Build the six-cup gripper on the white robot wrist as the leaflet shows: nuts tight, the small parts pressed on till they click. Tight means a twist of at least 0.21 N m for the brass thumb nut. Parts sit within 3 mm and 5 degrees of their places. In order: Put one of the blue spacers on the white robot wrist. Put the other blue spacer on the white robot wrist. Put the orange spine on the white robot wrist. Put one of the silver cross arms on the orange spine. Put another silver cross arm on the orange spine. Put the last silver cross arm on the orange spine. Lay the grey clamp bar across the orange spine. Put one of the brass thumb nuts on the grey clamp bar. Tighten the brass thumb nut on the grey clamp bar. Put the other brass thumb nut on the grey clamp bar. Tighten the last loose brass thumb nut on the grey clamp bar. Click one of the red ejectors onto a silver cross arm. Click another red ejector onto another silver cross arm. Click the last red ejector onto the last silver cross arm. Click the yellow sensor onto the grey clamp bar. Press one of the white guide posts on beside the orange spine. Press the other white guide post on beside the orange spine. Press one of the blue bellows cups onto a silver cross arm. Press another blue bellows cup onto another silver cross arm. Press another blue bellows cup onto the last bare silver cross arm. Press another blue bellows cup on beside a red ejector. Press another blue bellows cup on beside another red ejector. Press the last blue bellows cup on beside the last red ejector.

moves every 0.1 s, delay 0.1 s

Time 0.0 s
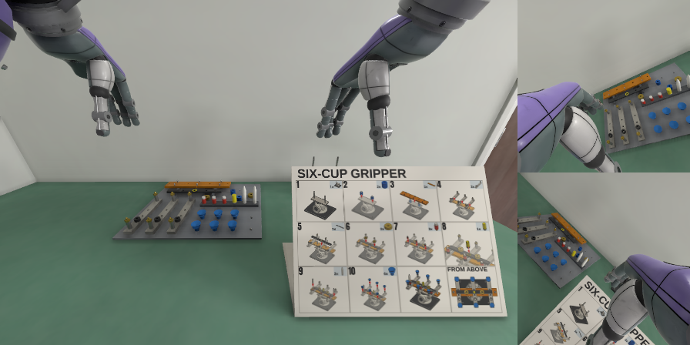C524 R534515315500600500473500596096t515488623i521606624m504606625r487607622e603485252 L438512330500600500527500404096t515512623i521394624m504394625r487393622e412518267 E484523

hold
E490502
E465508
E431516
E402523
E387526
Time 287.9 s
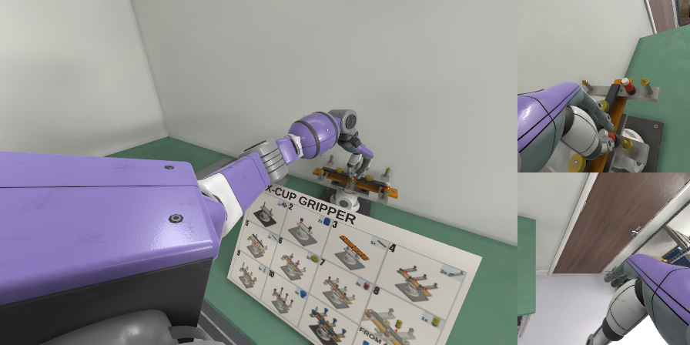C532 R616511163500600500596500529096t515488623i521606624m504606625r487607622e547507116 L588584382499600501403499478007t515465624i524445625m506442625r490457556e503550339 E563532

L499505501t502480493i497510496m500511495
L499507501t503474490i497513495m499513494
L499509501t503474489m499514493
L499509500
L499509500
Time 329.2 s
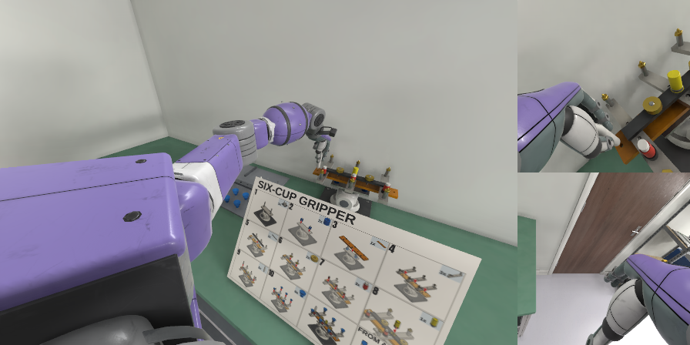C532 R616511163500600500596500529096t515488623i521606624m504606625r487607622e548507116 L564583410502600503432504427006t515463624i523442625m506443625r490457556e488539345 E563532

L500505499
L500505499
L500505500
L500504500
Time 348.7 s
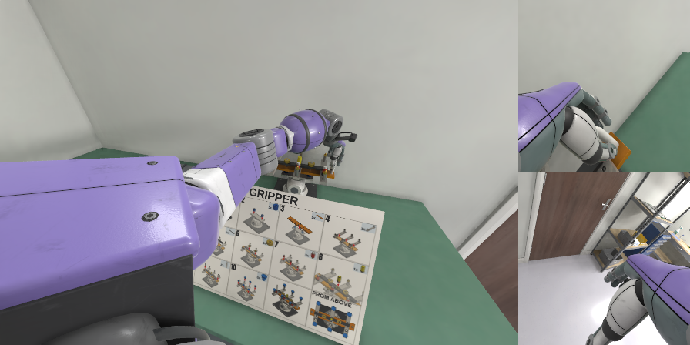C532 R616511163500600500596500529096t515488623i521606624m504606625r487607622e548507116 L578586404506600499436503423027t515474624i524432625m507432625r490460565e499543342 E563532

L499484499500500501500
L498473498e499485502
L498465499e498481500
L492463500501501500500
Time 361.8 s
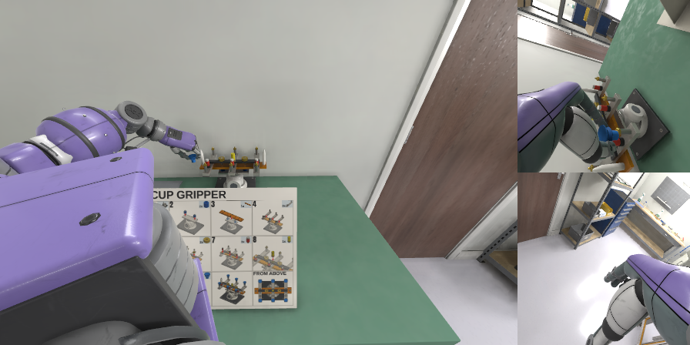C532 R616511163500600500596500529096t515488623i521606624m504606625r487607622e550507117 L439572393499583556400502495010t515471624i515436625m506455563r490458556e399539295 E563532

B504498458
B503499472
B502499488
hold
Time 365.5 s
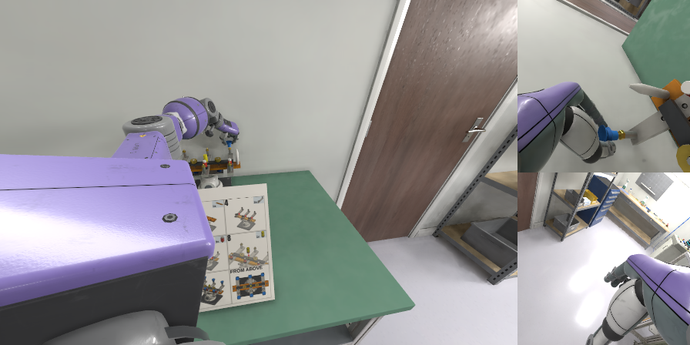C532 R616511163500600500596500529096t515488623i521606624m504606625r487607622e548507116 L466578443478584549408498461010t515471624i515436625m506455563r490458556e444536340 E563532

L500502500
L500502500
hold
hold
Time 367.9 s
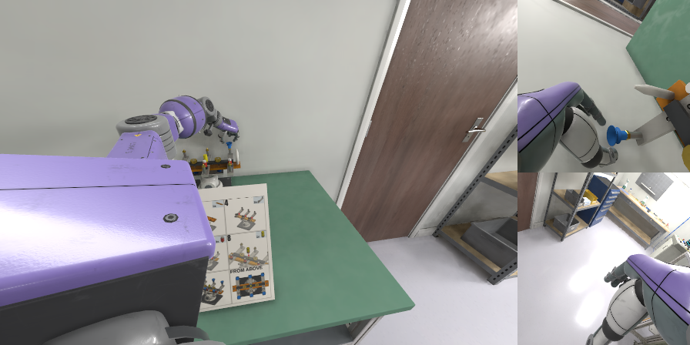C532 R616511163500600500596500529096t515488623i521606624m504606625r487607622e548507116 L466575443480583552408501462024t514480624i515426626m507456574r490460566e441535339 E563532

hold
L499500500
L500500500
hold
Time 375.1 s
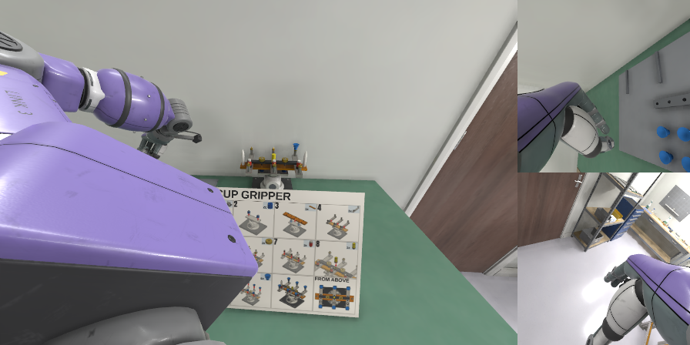C532 R616511163500600500596500529096t515488623i521606624m504606625r487607622e549507115 L409571376452581466561503421000t515464624i516443626m507457574r490459566e421502310 E563532

hold
hold
hold
hold
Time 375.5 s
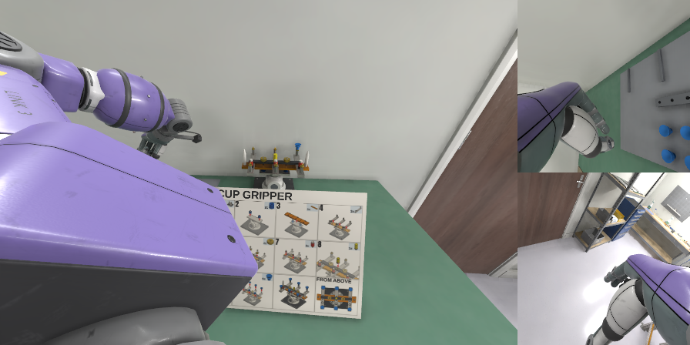C532 R616512163500600500596500529096t515488623i521606624m504606625r487607622e547507116 L408570376452581466561503421000t515464624i516443626m507457574r490459566e417502309 E563532

hold
hold
hold
hold
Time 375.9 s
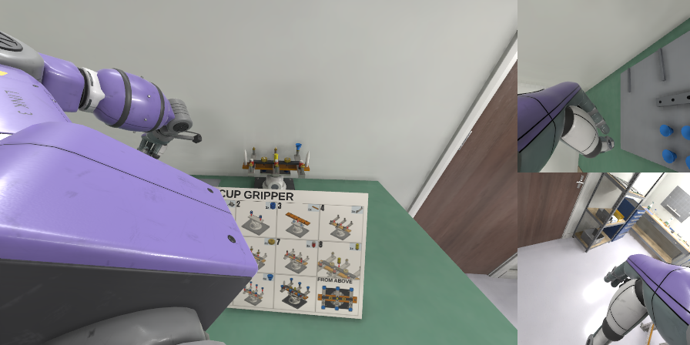C532 R616511163500600500596500529096t515488623i521606624m504606625r487607622e547507116 L408571376452581466561503421000t515464624i516443626m507457574r490459566e417502309 E563532

hold
L500505500t500505500i499494500
L501510500t500511500i499489500
L501521501t500515500i499484500
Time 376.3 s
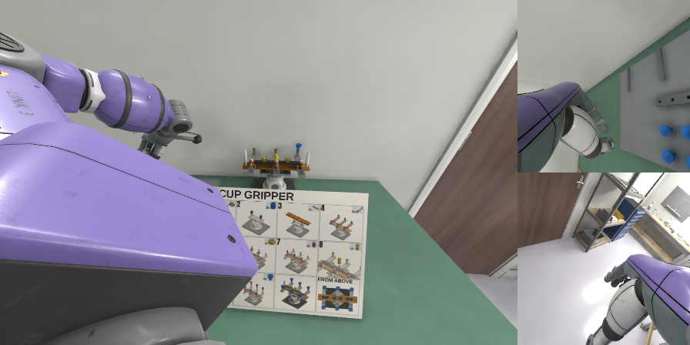C532 R616511163500600500596500529096t515488623i521606624m504606625r487607622e548507116 L408572376452581466561503421004t515467624i516440626m507457574r490459566e417502309 E563532

L501529501t500513500i500487500
L500533501
L500535500500501500500
L500535500
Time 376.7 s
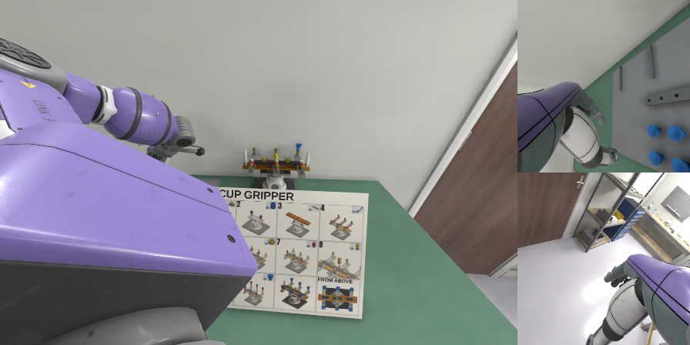C532 R616511163500600500596500529096t515488623i521606624m504606625r487607622e548507116 L408584376452581466561503421026t515481624i515425626m507456574r490459566e418506313 E563532

L500536501
L501537501
L502538501
L502534501
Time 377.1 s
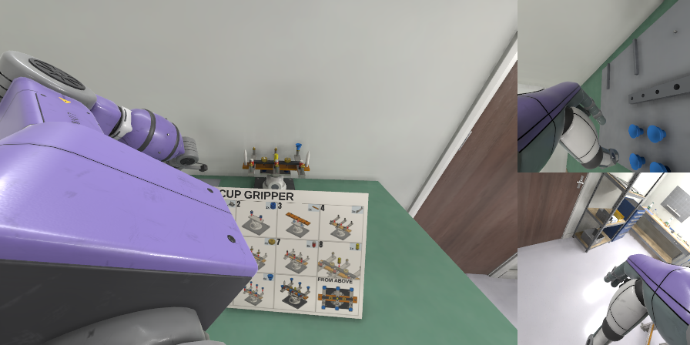C532 R616511163500600500596500529096t515488623i521606624m504606625r487607622e548507116 L409599377452581466560503420026t515482624i515424626m507456574r490459566e420512319 E563532

L502529501e505516511
L501523500
L501517500
L500509500500501500500
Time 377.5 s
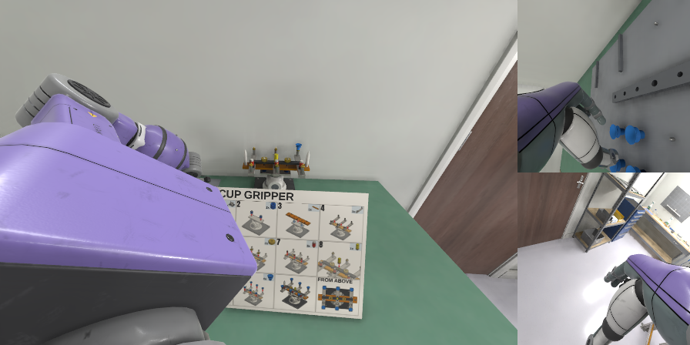C532 R616511163500600500596500529096t515488623i521606624m504606625r487607622e548507116 L409610377452581466560503420026t515482624i515424626m507456574r490459566e423518324 E563532

hold
hold
hold
L500505500
L500511500
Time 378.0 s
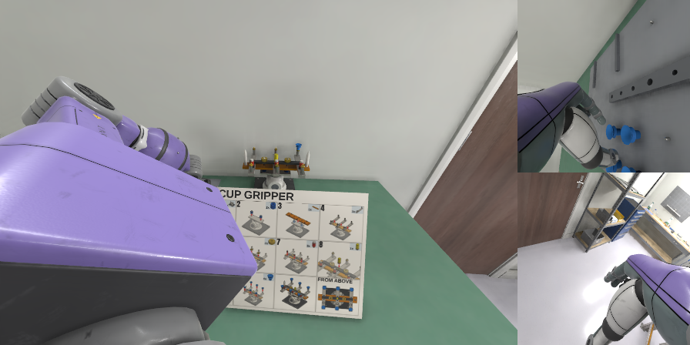C532 R616511163500600500596500529096t515488623i521606624m504606625r487607622e548507116 L409612377451581467559503420026t515482624i515424626m507456574r490459566e424519325 E563532

L500516500
L500516500
L500515500
L500512500
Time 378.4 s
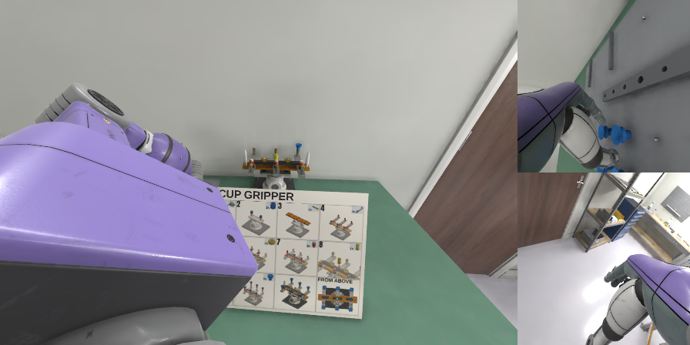C532 R616511163500600500596500529096t515488623i521606624m504606625r487607622e548507116 L409617377451581467560503420026t515482624i515424626m507456574r490459566e426522327 E563532

L500509500
L501508500
hold
hold
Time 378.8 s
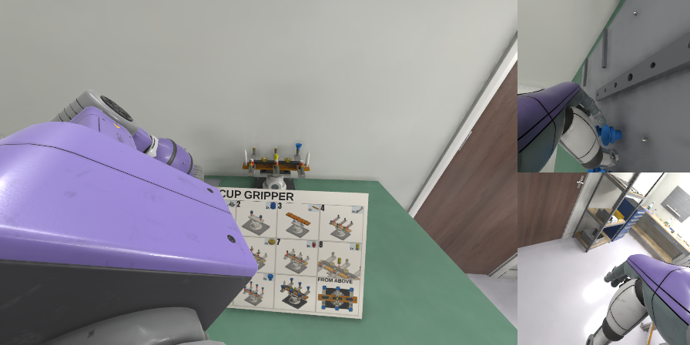C532 R616511163500600500596500529096t515488623i521606624m504606625r487607622e548507116 L409622377451581467559503420026t515482624i515424626m507456574r490459566e427524329 E563532

hold
Lt500494500i500506500
hold
Lt500495500i500506500
Lt500496500i500506500
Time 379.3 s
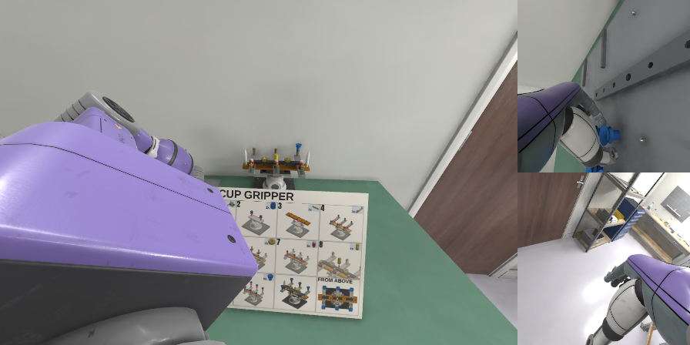C532 R616511163500600500596500529096t515488623i521606624m504606625r487607622e548507116 L409622377451581467559503420020t515478624i515429626m507457574r490459566e427525329 E563532

Lt500496500i500506500
Lt500496500i500506500
Lt500496500i500506500
Lt500494499i500508498m500500499r500500499
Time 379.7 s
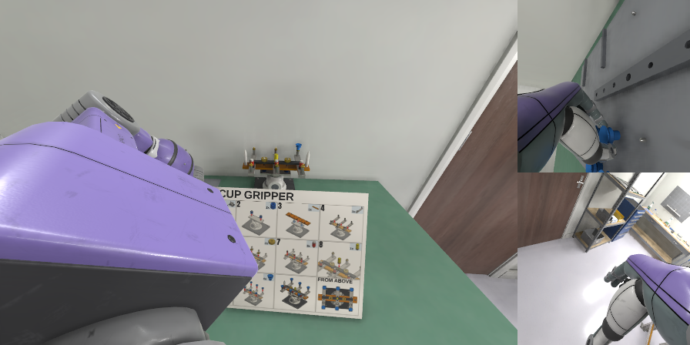C532 R616511163500600500596500529096t515488623i521606624m504606625r487607622e548507116 L410622377451581467559503420013t515474625i515434626m507457574r490459566e427525329 E563532

Lt501487496i502514495m500500497r500500497
Lt501481494i503519493
L500498500m500500497r500500497
L500493500t501480494i503519493m500500497r500500497
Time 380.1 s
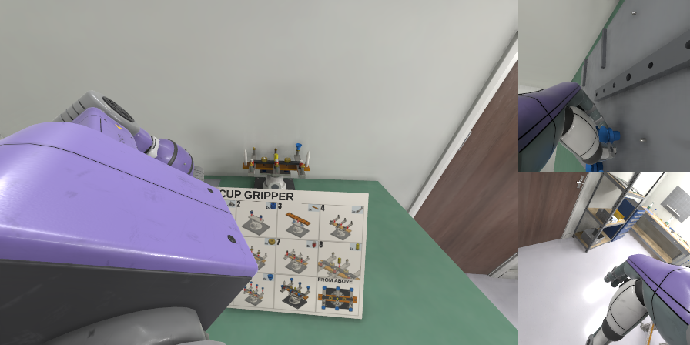C532 R616511163500600500596500529096t515488623i521606624m504606625r487607622e548507116 L409622377451581467559503420011t515473624i515437625m507456572r490459564e427525329 E563532

L500487500m500500497r500500497
L500483499m500500497r500500497
L500482499
L499483500t503481495i503518494m500500497r500499497
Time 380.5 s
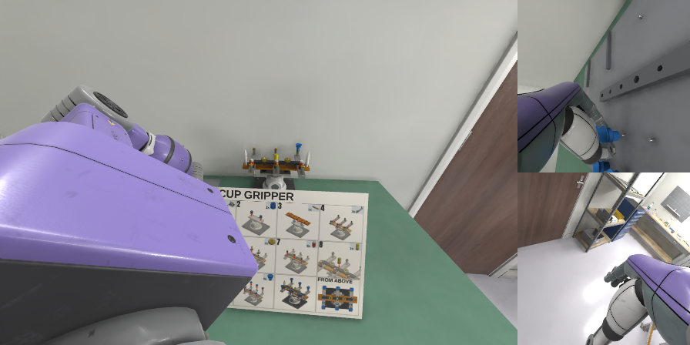C532 R616511163500600500596500529096t515488623i521606624m504606625r487607622e548507116 L410617377451581467559503420011t514473624i515437625m507456568r490459560e426522328 E563532

L500490500
L500496500m500500497
L500499500t502481494r500499499
hold
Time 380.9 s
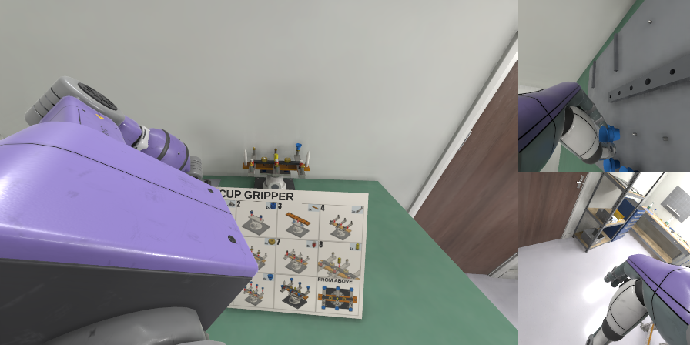C532 R616511163500600500596500529096t515488623i521606624m504606625r487607622e548507116 L409613377451581467559503420011t515472624i515437625m507456565r490458557e424519326 E563532

Lm500499498r499499499
L504498501500501499500
L511495503500504497500e495498495
L520491505500509495500e493496492
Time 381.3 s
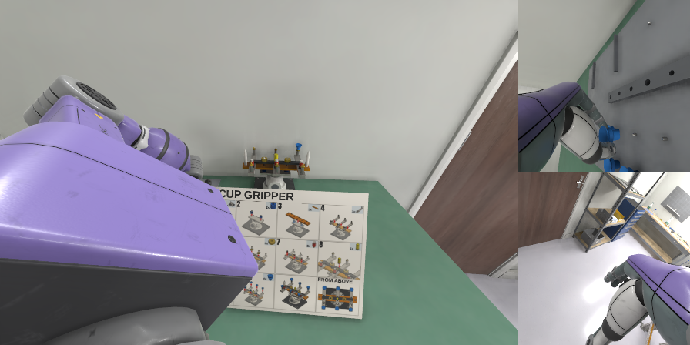C532 R616511163500600500596500529096t515488623i521606624m504606625r487607622e548507116 L411612377452581467559502419011t515472624i515437625m507455562r489457556e424519325 E563532

L528487507500512494500
L534484509500514493500
L536483510500515493500
L536483510500516493500
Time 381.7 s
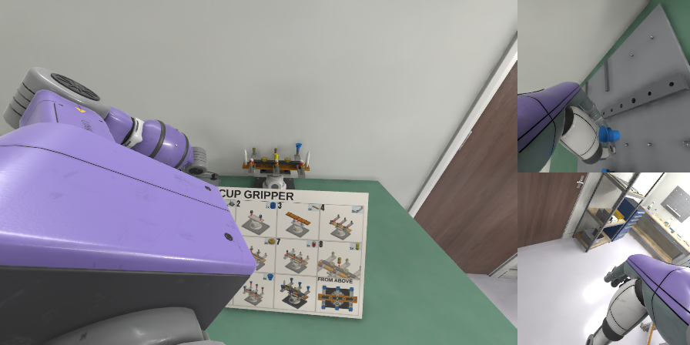C532 R616511163500600500596500529096t515488623i521606624m504606625r487607622e548507116 L423606381454585476543498410011t515472624i515437625m507455562r489457556e422516322 E563532

L537482511500517493500
L537482511500517494500
L537482511500516494500e497500497
L536483510501516495500e497501498
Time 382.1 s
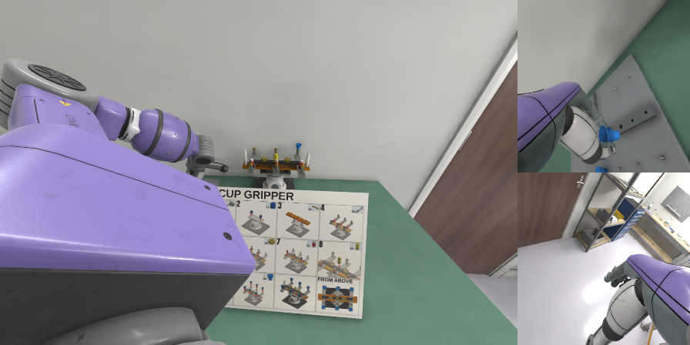C532 R616511163500600500596500529096t515488623i521606624m504606625r487607622e548507116 L438599386457589486520495402011t515472624i515437625m507455562r489457556e421514320 E563532

L535484510501517495500e498501499
L535485509501517496500
L536484510501517496500
L536483511501517497500
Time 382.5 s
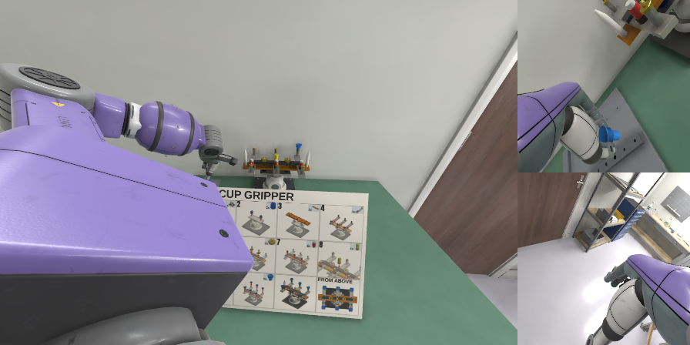C532 R616511163500600500596500529096t515488623i521606624m504606625r487607622e548507116 L454592390461592498495496400011t515472624i515437625m507455562r489457556e420514320 E563532

L535483512501517497500
L535483513502518498500
L534484514502517498500
L534484516502518499500
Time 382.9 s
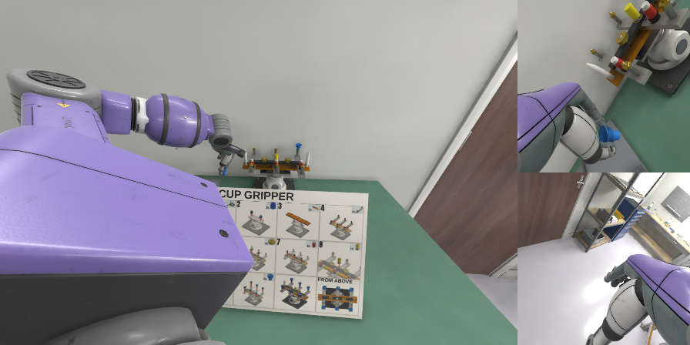C532 R616511163500600500596500529096t515488623i521606624m504606625r487607622e548507116 L468585396465593509470498405011t515472624i515437625m507455562r489457556e422515322 E563532

L533485518502518499500
L532486519503517500500e509514512
L531485520503517500500e511514513
L531484522503517501500
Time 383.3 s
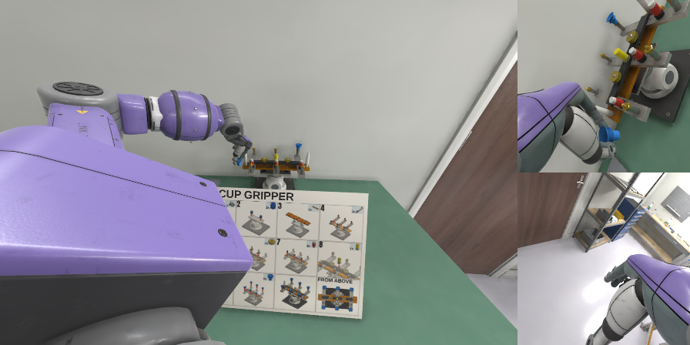C532 R616511163500600500596500529096t515488623i521606624m504606625r487607622e548507116 L482579404469593520448501415011t515472624i515437625m507455562r489457556e426519327 E563532

L530484523503518501500
L529486524504517502500
L529486526504517502500
L530487528504517503500
